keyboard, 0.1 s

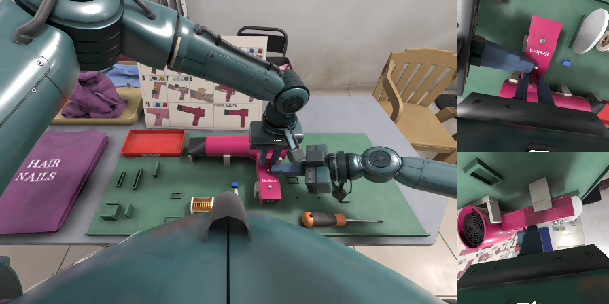R 125 415 271, -86 45 24, -27 0 -96, 0. L 104 410 297, 0 100 0, -100 0 0, 18. Base. Head 0 52. Camera 508, 0 78 62, 100 0 0

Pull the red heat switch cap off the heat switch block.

L> r4 x18
